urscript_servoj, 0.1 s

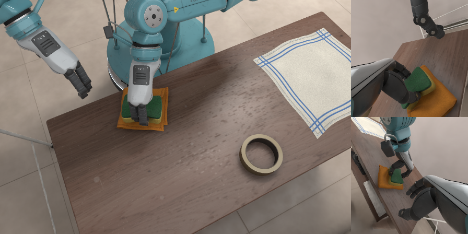R joints 94 30 -116 111 -142 33 -139, 455 -20 606, 0 0 -100, 41 91 0, 44, tips 15 18 125, 21 76 126, 4 76 125. L joints 10 12 -36 114 -26 -77 54, 437 127 535, 0 0 -100, -96 -27 0, 38, tips 16 -18 124, 21 -70 125, 4 -73 125. Torso joints 116. Camera 711 302 1099, -44 -15 -89, -32 95 0
servoj([1.6441, 0.5243, -2.0162, 1.9327, -2.4744, 0.5779, -2.4176]) # right
rq_move(139) # right
set_thumb([0.015, 0.018, 0.125]) # right
set_index([0.021, 0.076, 0.126]) # right
set_middle([0.004, 0.076, 0.125]) # right
servoj([0.1726, 0.2018, -0.6309, 1.9862, -0.4536, -1.3511, 0.9485]) # left
rq_move(154) # left
set_thumb([0.016, -0.018, 0.124]) # left
set_index([0.021, -0.070, 0.125]) # left
set_middle([0.004, -0.073, 0.125]) # left
set_torso([0.116])

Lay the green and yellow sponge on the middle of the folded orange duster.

set_thumb([0.015, 0.017, 0.125]) # right
set_middle([0.004, 0.077, 0.125]) # right
servoj([0.1645, 0.2027, -0.6338, 1.9885, -0.4597, -1.3481, 0.9525]) # left
rq_move(192) # left
set_thumb([0.016, -0.026, 0.123]) # left
set_index([0.021, -0.065, 0.124]) # left
set_middle([0.004, -0.070, 0.124]) # left
